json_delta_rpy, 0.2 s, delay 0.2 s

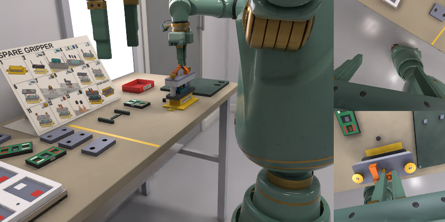R 380 -324 149, -2 1 -100, -26 -96 0, 11. L 338 334 323, 0 0 -100, 0 -100 0, 110. Base. Camera 118 826 400, 26 -90 -35, -96 -26 -4

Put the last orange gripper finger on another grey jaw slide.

{"right": {"position": {"x": -0.1, "y": 0.5, "z": 0.0}, "grip": 0.24}}
